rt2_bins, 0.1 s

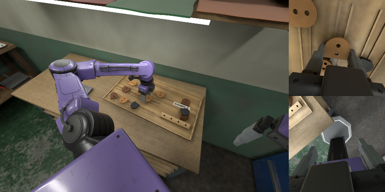R 326 -66 328, 0 0 -100, 0 -100 0, 94. L 397 397 38, 0 0 -100, -93 -36 0, 53. Base. Head 50 51. Camera 99 59 597, 41 48 -78, 77 -64 0

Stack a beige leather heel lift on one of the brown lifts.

0 128 128 128 128 128 128 0 126 131 138 128 128 129 138 128 128 128 128 128
